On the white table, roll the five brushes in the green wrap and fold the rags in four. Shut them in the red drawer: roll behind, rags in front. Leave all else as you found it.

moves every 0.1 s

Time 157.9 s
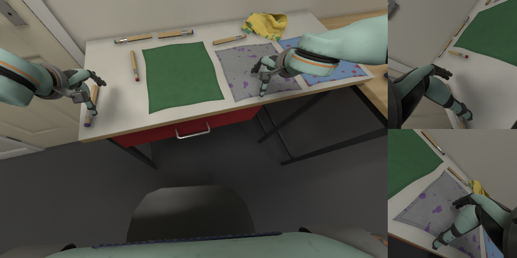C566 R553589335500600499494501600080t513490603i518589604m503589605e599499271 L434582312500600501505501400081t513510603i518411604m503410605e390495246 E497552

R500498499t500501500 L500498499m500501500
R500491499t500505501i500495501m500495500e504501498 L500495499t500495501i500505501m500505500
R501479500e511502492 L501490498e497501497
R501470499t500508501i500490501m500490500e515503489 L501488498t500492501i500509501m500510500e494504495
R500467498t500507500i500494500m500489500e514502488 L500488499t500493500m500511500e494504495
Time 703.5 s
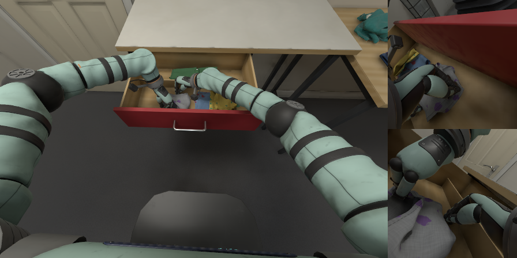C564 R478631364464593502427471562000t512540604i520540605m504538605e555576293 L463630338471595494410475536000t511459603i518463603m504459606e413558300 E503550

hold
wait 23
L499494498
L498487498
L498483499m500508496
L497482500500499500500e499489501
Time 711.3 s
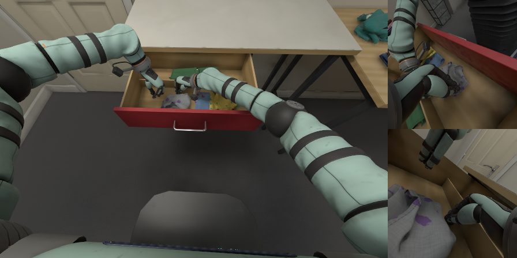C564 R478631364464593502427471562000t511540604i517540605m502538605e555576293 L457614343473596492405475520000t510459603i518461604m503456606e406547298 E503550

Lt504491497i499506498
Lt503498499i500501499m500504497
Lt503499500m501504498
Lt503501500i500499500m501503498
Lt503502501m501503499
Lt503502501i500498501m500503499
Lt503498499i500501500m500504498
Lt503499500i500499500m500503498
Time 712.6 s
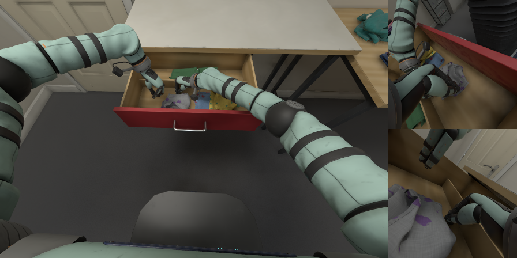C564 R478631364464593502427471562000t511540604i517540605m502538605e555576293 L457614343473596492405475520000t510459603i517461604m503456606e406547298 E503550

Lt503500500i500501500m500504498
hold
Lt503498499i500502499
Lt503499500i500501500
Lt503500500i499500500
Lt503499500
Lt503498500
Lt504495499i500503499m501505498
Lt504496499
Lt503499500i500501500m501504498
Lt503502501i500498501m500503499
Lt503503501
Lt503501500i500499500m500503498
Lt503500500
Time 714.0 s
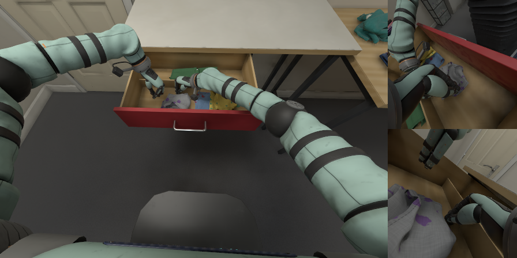C564 R478631364464593502427471562000t511540604i517540605m502538605e555576293 L457614343473596492405475520000t510460603i518460605m503456607e406547298 E503550

Lt503495498i499503499m501505497
Lt504490496i499506497m501506496
Li499507497
hold
Lt504489495i499507497m500508496
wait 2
Lt504491496i500506497m501507496
Lt505491497m501507497
Lt505490496
R502497498 L501498499500499500500
R505488498500498498500 L502497501501493500500t504494498i499503499m501505497
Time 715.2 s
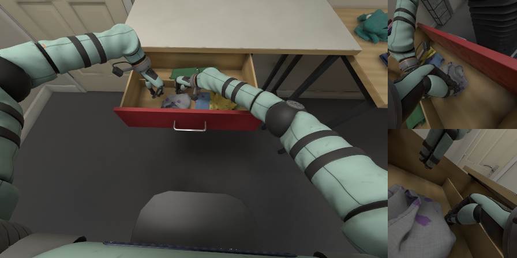C564 R478631364465593502427471562000t511540604i517540605m502538605e556576293 L457613343473596492405475520000t510459603i518462604m503456606e406547298 E503550

R508477497499495495500 L504496503502486501500t503502500i500497500m501501498
R511472496498494494500 L504496502502484501500t503510502i501491501m500495499
R513473496498493494500t504515494 L503496502503484501500t503507502i500494501m500499499
R518481494499492493500t503510496i499492496m501497498e510483506 L505497502502483501500t503510502i500491501m500497499
R524489492500491492500t503502499i500498499m501501499 L507498503501483501500
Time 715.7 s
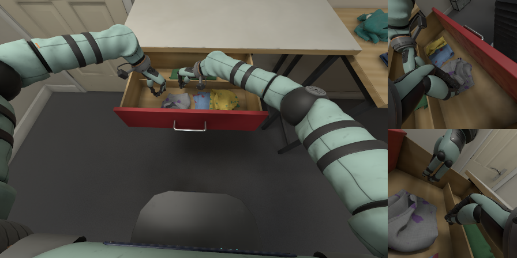C564 R485620363475597497418481553000t511540604i517540605m502538605e563567297 L460613345474596488404473491000t512465604i518455605m503454605e404544297 E503550

R527491491500491491500t502491500i501510501m501509500 L507499504501484501500i500496500
R527490490499491491500t502495501i500502501m501504501 L507500503502484502500m500498500e505495503
R528490490499491491500t501490501i500505500m500509501 L507500503502484502500t500501500e505494503
R529491491500491490500t500494501i500500499m500504501 L507500503501484501500t500501500e507496504
R529492492500490490500t500493500i500505499m500507500 L507501504501483501500
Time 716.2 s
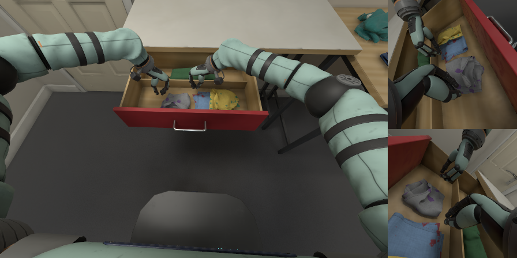C564 R500616358493600495408496539001t512533605i518546606m503546605e573560298 L463613347476595481413470461007t513470604i518451605m503451605e405541298 E503550

R529491492499490491500t500498500i500502500m500501500 L507501504502483501500t500501500
R529493491499491491500t500495500i500505500m500505500 L507501504502484501500
R529493490500491491500t500498500i500502500m500502500 L506500504501484502500t500501500i500499500m500499500
R529494491500491491500t500496500i500504500m500504500 L506500504501484502500
R529494492499491490500i500502500m500502500 L507500504502484501500
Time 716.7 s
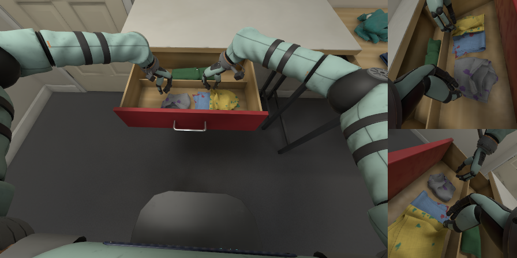C564 R516613354511599495403512522011t512528605i518551605m503551605e582555296 L467615350480595476430469435008t513471604i518450605m503450605e409538300 E503550

R528494493499491490500t500497500i500503500m500503500 L506501503502484501500
R528494494500491491500 L506500503501483502500t500501500i500499500
R528494493500491491500t501497500i500503500m500503500 L506500503501483502500
R525494492500491491500e506490499 L506501503502484502500m500499500
R515496494500494494500 L508508502501487501500
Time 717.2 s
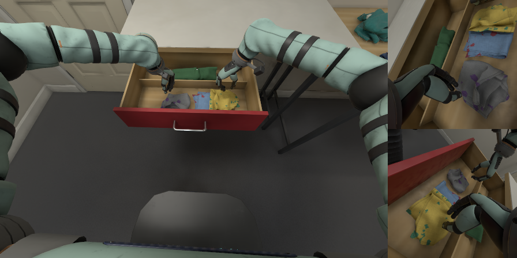C564 R532611351529596499404529505019t513524605i518555605m503555605e587550295 L471616352485595473455469416010t513472604i518449605m503450605e414535302 E503550

L509515501500489500500t500501500i500499500e517507506
L508518502500490500500
L507517502501491500500
L504516500501494500500
L501515500
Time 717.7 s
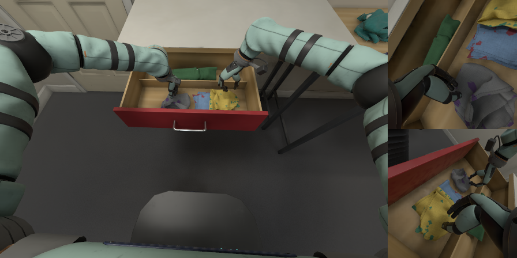C564 R533611350531595499405531504020t513523605i518555605m503556605e588549295 L475626354490595471470469410012t513473604i518448605m503449605e421540304 E503550

L500514499
L500513499
L500507498
L499502498i500498501
L499502498m500499501
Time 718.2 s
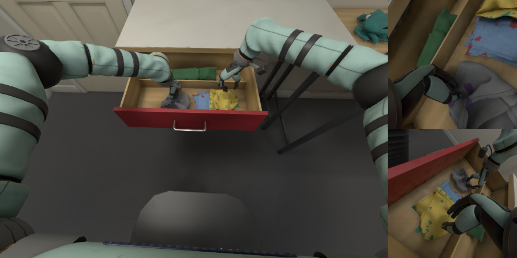C564 R533611350531595499405531504020t513523605i518555605m503556605e587549295 L475631355490595471470470409010t513473604i518451604m503449605e422544305 E503550

Li500496502
Lm500498501
Li500495502
Li500494502m500497501
Li501493502
hold
Li501492502m500497501
hold
Li500491502
L498502497501500500500t500505500i500485502m500491501
L497502494504500499500t500506500i500483502m500489501
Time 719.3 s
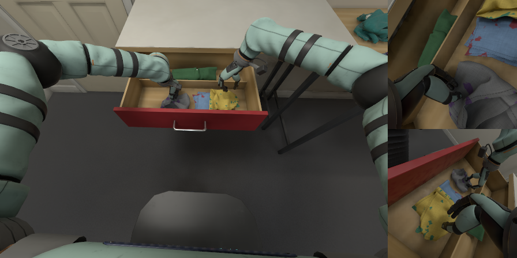C564 R533611351530595499405531504020t513523605i518555605m503556605e587550295 L475631354491596473470472409015t512475604i518449605m504446605e422543305 E503550

L496502491507500498500t500505500i500483502
L496502490507500498500t500508500i500478501m500486500
R499499500 L496503490506500498500t500504500i500483501m500491500e493497498
L497503490t500508500i500479499m500488500
L497503491502500500500t500504500i501485499m500495500
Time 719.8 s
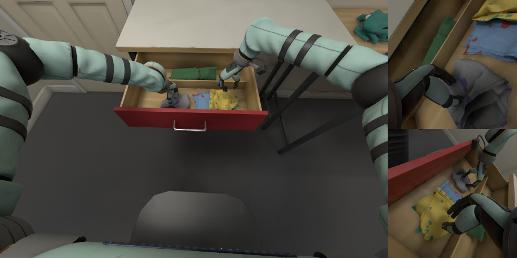C564 R533611351531595499405531504020t513523605i518555605m503556605e587550296 L474630350495599485469484406040t512484605i517433605m503431605e417540304 E503550

L497503492501500500500t500508500i501481498m500492500
L497503492500500500500i501486499m500495500
L497502493t500510500i501484498m500491500
L497502493499500500500t500507500i501489499m500495500
L497502494t501512500i501487498m500491500
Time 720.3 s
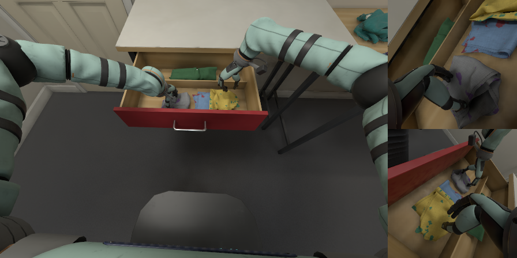C564 R533611351531595499405531504020t513523605i518555605m503556605e587550295 L473630347495599487469486406063t512494605i518416604m504421604e414540302 E503550

L497501494t501507500i500493499m500495500
L497501495t500509500i500491498m499491500
L498501496t500508500i500493498m499489500
Li500496499
Li500505502
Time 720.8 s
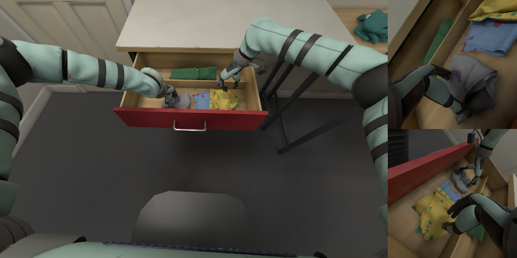C564 R533611351531595499405531504020t513523605i518555605m503556605e587550296 L472630346495599487469486406081t513507604i518405602m503412604e412540302 E503550

Li499509504
Li499508503m499496501
Li500506502
Lm500497501
Li500504501m500498501
hold
R500498499t500499500i500501500m500501500 L499502498m500499500
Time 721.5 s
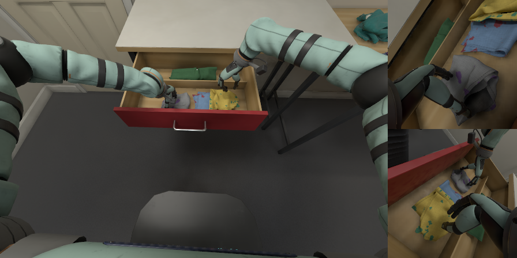C564 R533611351531595499405531504020t513523605i518555605m503556605e587550296 L472629346495599487469486406081t513507604i518415605m503412605e412540302 E503550

R508486498500504503500 L500492499m500501500
R518472496501509507500i500501500 L501480500497500501500t500499500
R524465494501511509500t500498500i500502500m500502500 L502470500t500497500m500501500
R526465493501511509500 L502467499t500493502i500504501m500502501
R527471492501511508500t500498500i500502500 L511474499499502498500t500499500i500501500m500504500
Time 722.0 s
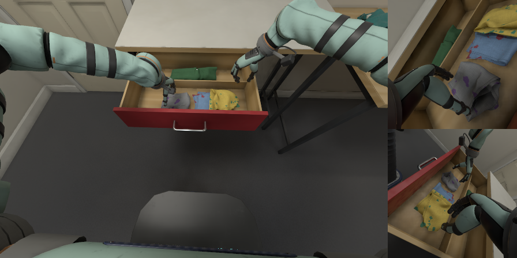C564 R543596348517598497404517521024t513521605i518558605m503558605e601544288 L473617346495599485469484406075t513503605i517418606m503413606e411532301 E503550

R529478490502511508500 L522483499499503495500t500497500i500501500m500501500
R531483489502510508500t500498500i500501500m500501500 L528487498499504494500t500502499i500498499
R531483488502510508500 L531486497500505494500t500500499i500501500m500504500e514498505
R531482487502510508500i500501500m500502500 L530486497500504493500t500498500m500502500e514498505
R532482486503510507500t500499500i500501500e523490470 L529488496499504493500t500499500i500501500m500501500
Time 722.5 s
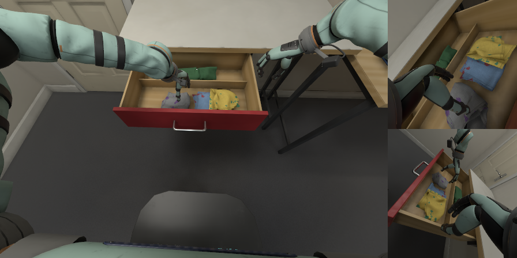C564 R560586342502600500408502540027t513519605i518559605m503560605e617539272 L489610345505598483460487409072t513502605i517418606m503417605e417529302 E503550

R531483486503510507500t500499500i500502500 L529487496500504493500t500499500i500502500m500503500
R529484486502510507500m500501500 L530486496500504493500t500496500m500502500
R523491487502508506500t500499500 L532493495499505493500t500499500i500499500m500501500
R515497489503507505500t500498500i500501500m500501500 L537499494499506492500t500497500i500503500m500504500
R511500490503506505500 L538503494500505492500m500505500
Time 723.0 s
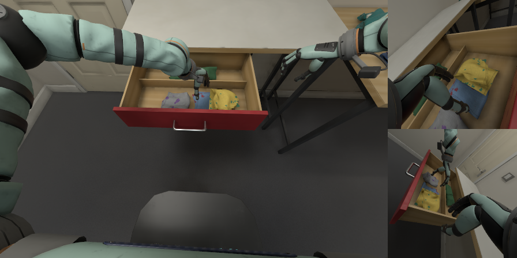C564 R573581337491599507417489554031t512518605i518561605m503561605e627535256 L508607343516597481450491414066t513499605i517421606m504420605e425532305 E503550

R510499490503506505500m500501500 L537504494500505492500t500496500
R510498490503506504500i500501500 L536504493499506491500i500503500m500504500
R510498490503506504500t500499500m500501500 L535503493499506491500t500496500i500503500m500505500
R510499489503506504500 L536502493500505492500i500503500e524516502
R511499489503507504500t500499500i500501500m500501500 L537502493500505492500t500496500i500503500m500504500e526516501
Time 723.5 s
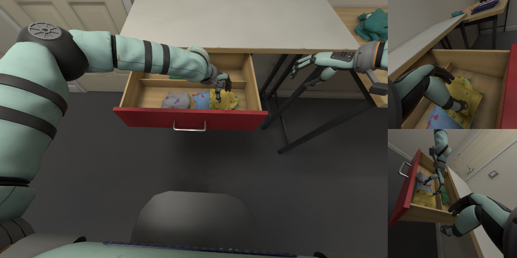C564 R579581332484598514425478563033t512516605i518562605m503562605e630531245 L530609340528593477441498420055t513494605i517425606m504427605e437541307 E503550

R511499489503507504500 L538502494500506491500i500503500m500503500
R509499489503506504500 L537504494500505492500i500503500
R505498492502504503500 L524512496500503494500t500498500i501500500
L509522498t500493500i500503500m500503500
L500527500t499500500i500502500m500500499
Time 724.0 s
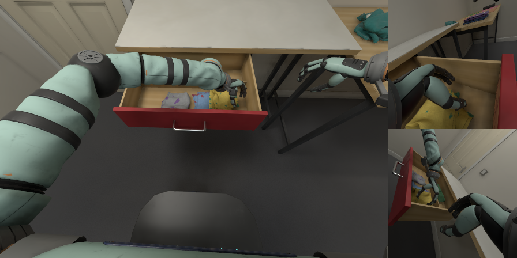C564 R582581329480596519432472568034t512516604i518563605m503563605e630527237 L543617339535590474435503424047t513489605i518429606m504431606e447552306 E503550

R499499499 L496527500t500501500
L497517499m500499500
L498505499
Lt500501500
hold
L499499498
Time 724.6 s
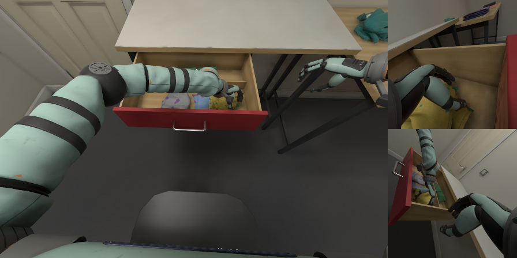C564 R582581329480596519432472567034t512516604i518563605m503563605e631527237 L542623339535590474436504424049t513491605i518430606m504430605e448558305 E503550

hold
R498498499 L499498498
hold
hold
L498503499
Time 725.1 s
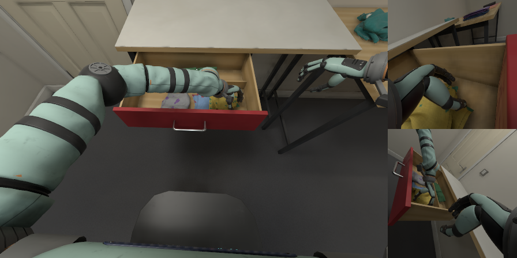C564 R582581329480596519432472567034t512516604i518563605m503563605e631527237 L542623339535590475436504424049t513491605i518430606m504430605e448558305 E503550

L498508500
L499511499
L498512499
L498511499
L498510499
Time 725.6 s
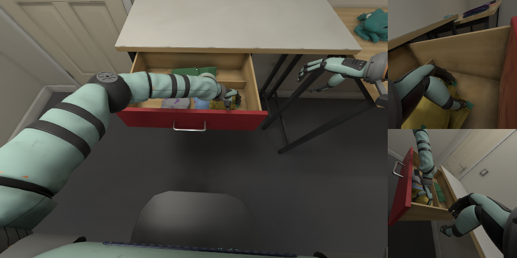C564 R582581329480596519432472567034t512516604i518563605m503563605e631527237 L542630339535590474436504424049t513491605i518430606m504430605e449563304 E503550

L498506498
hold
Lm499499501
R499499500
Lm498499502
hold
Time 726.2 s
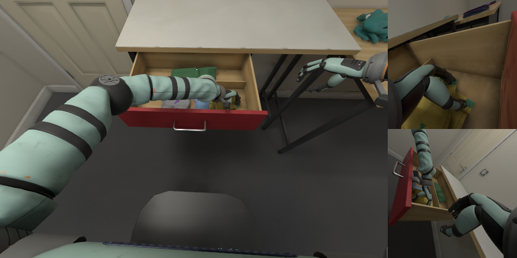C564 R582581329480596519431472567034t512516604i518563605m503563605e631527238 L542631340536590475436505424049t513492605i518430606m505430604e450565304 E503550

L499503498500501501500t500498500i500502500m498502502
L499503497501508502500t500497500m499500501
L499502495501515502500t500490499i500506499m499502500
L499503493501518503500t500484498i500510499m500505500
L500502493502519503500t500483497i500510498m500507499
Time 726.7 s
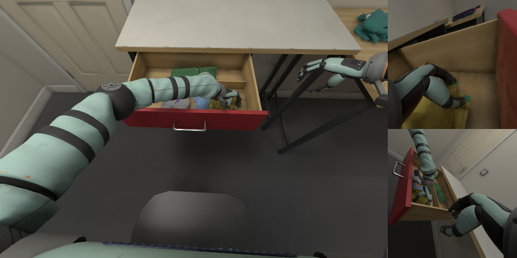C564 R582581329480596519431473567034t512516604i518563605m503563605e631527238 L542631339529592472423505437037t513483604i518436605m504432604e451569302 E503550

L500502493502519503500t500486497i500509498m500508500
L499501493503518503500t501490498i500508499m499509500
L498500495504518503500
L498500496504518503500t500495499i500505500m500506501
L499500496503518503500t500495499i500505499m500505501
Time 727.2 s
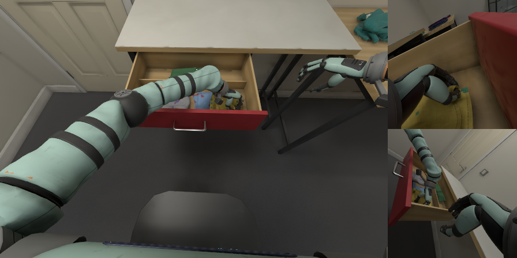C564 R582581329480596519432472567034t512516604i518563605m503563605e631527237 L541631337515595471406505467011t514468601i518447604m504442603e459572299 E503550

L499501495503516502500t500497500m500504501
L499501495502510501500t500501501i500501500
L498501497501504501500t499504502i500498501m500500502
Lt499505502
Lt499505502i500498502
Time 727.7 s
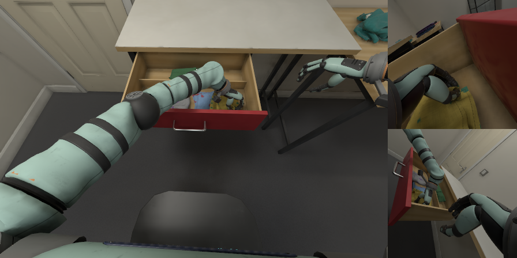C564 R582581329480596519431472567034t512516604i518563605m503563605e631527238 L541631337509596473402504482008t513469603i518449604m504448603e466571297 E503550

Li500498501
Lt500503501
hold
L498501497
L499501497t500504501i500498501m500497503
L500501497t499506501i500496501m500495503
L500501497t499510501i500493500m500491502
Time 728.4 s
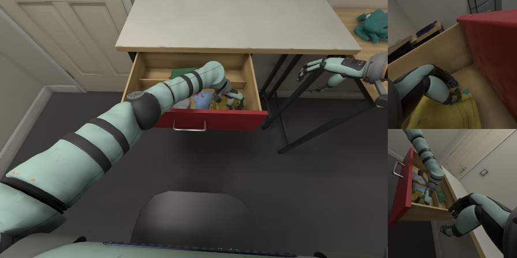C564 R582581329480596519431472567034t512516604i518563605m503563605e631527238 L542631336509596473402504482014t513473604i518445606m504449603e466571297 E503550

L500499497t500510501m500490503
L500493497t500510501m499489503
L499487498t500508500m499491502
L498482498t500503500m499496501
L495479499500499501500i500498501m500499500
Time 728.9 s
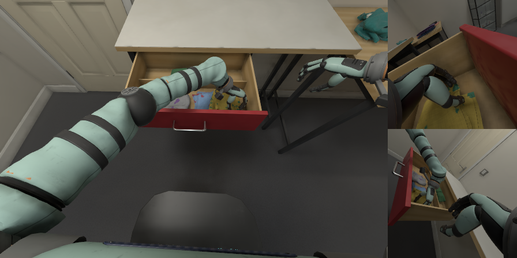C564 R582581329480596519432472567034t512516604i518563605m503563605e630527237 L542626336508596473402503482033t513484604i518440605m503437606e463569298 E503550

L488473503502496506500i500498500m500501499e483479513
L482467505504494511500t500501500i500497500m500499499
L478466505505492512500
L479469504504492511500
L487481502502496507500
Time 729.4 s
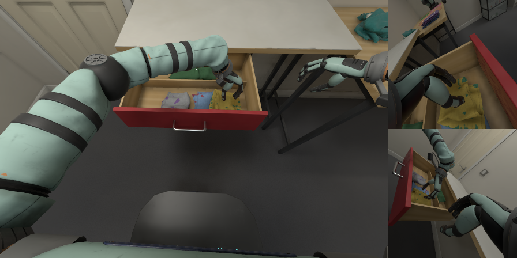C564 R582581329480596519431472567034t512516604i518563605m503563605e631527237 L532610339494598480406488470036t513484604i518437605m503436605e452554305 E503550

hold
hold
L499499499500500500500
L497500501501500500500t500496500i500503500m500503500
L491504511504501501500t500495500i500505500m500505500
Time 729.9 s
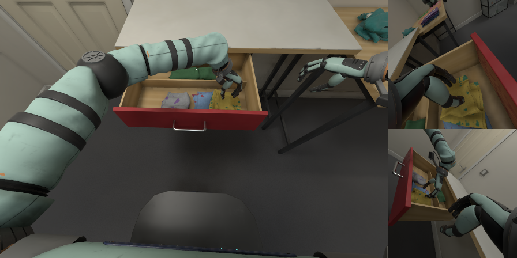C564 R582581329480596519432472567034t512516604i518563605m503563605e630527237 L531611340492598481406487470033t513483604i518438605m503437605e451552306 E503550

L485510520506502502500t500492500i500508500m500507500
L483513522507502502500t500489500i500511500m500511500
L484514521508502502500t500498500i500501500m501500500
L487513514506502502500t500493498i500504499m501502499
L490512507504502501500t500498500i500504500m500504500
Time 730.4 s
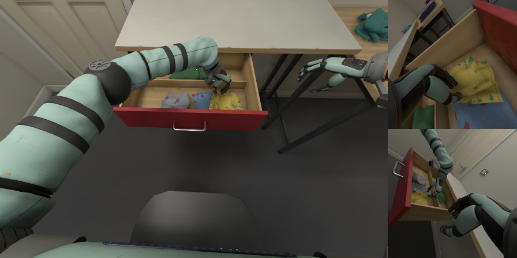C564 R582581328480596519432472567034t512516604i518563605m503563605e631527237 L524619351488599492405486472016t513473604i518446605m504444605e452557305 E503550

L492511506504502501500t500497500i500504500m500504500
L494511507504501501500i500504501m500504501
L493511513t500497500i500505500m500505500
L492510516t500497500i500505500
L494509511t500496501i500506500m500505500
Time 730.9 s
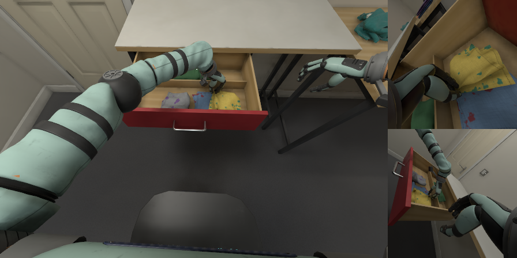C564 R582581328480596519432473567034t512516604i518563605m503563605e631527237 L520626358487599496405487473005t513470604i518453606m503452605e456561303 E503550

L497508504t500496500i500506500m500505500
L498508500t500496500i500506499m500505500
L498506499t500494500i500507498m500505500
L498503498m500505500
L498496498t500493500i500503499m500505500
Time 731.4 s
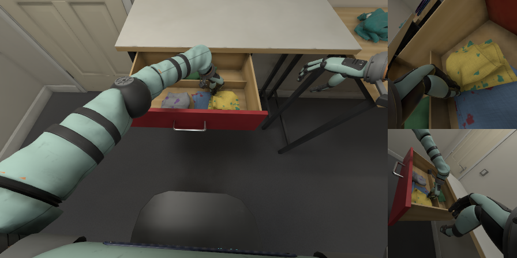C564 R582581329480596519432472567034t512516604i518563605m503563605e630527237 L520630360487599496405487473000t512467606i518459605m503459606e462564301 E503550

L497481498t500492498m500501499
L494467497t501492497i499504498m500501499e477482511
L484460491t501496498i499502499m500498499e461476513
L474459485i499501500e451475511
L469459484t501504499i500493501m500494500e452475506
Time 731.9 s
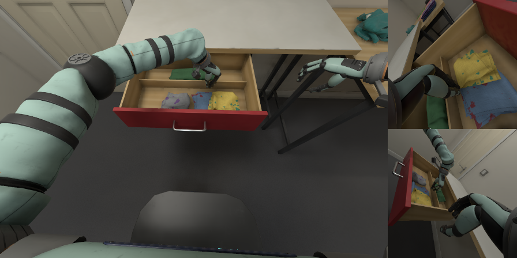C564 R582581329480596519431472567034t512516604i518563605m503563605e631527237 L512612356487599498405487472000t512465605i518457606m503458605e444554306 E503550

L471462485t500507499i500492500m500491500
L483477491t500507500
L495491497
hold
hold
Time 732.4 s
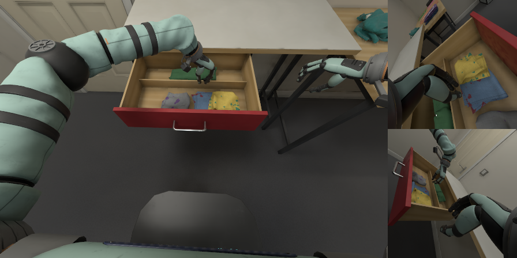C564 R582581329480596519432472567034t512516604i518563605m503563605e631527237 L507604353487599497405487473010t512472605i518450606m503449605e432547307 E503550

hold
L498498498
L497498498
L497498499
hold
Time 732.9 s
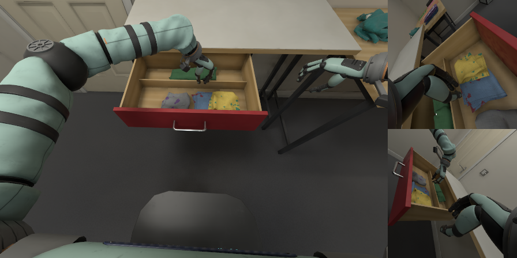C564 R582581329480596519432472567034t512516604i518563605m503563605e631527237 L506604353487599497405487473010t512472605i518449606m503449605e432547307 E503550

hold
hold
L487493487503504501500t500499500i500501500m500501500
L474489475505508502500t500498500i500502500m500502500
L468487470506510502500t501495499i500503499m500501500
L468487470506510502500t500498500i500502500m500502500
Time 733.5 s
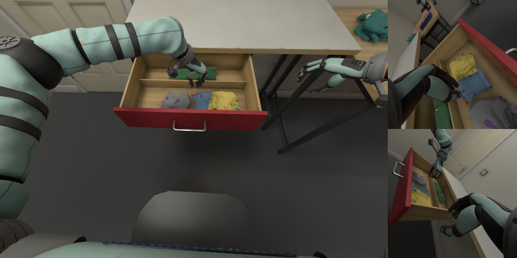C564 R582581329480596519431472567034t512516604i518563605m503563605e631527237 L497601345485599505403486481007t513470605i518451605m503450605e419544304 E503550

L470488471505509502500t500497499i500502499m500501500
L471490471505509502500t500494498i499504499m500502499
L470491471505510502500t500499500i500501500m501500500
L469491470505510502500t500496499i500503500m500501500
L472495470505509502500t500502501i500499501
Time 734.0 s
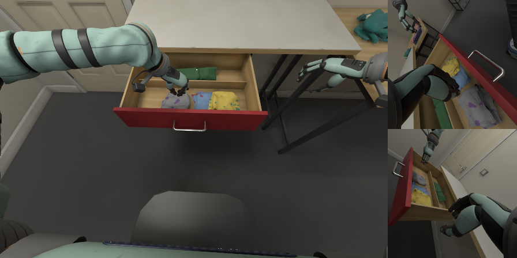C564 R582581329480596519432472567034t512516604i518563605m503563605e631527237 L481596330484597519401484497001t513466604i518454605m504452605e399539295 E503550

L475500470505509502500t500497499i500502499
L477503470505510501500t502487495i499509496m500505498
L477505471505510501500t500498501i500504500m500504500e476497479
L476506471505509501500i500502501m500504501
L477508473505508501500t500500501i500503500m500503501
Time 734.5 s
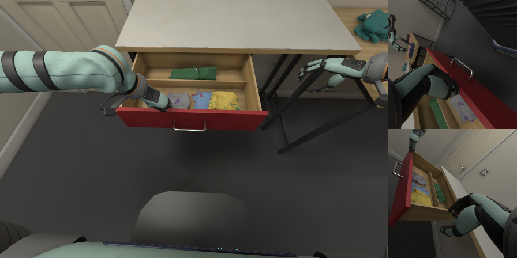C564 R582581329480596519431472567034t512516604i518563605m503563605e631527237 L468598315487594533402482512000t512465604i518456606m503456605e385537283 E503550

L484517482503506501500t501493498i500506498m500502499
L491526492501504501500t503482492i499513494m500505497
L496529497501502500500t504471484i498520490m501509495
L499527498501501500500t505468480i496523487m501510494
L499518500i496520488
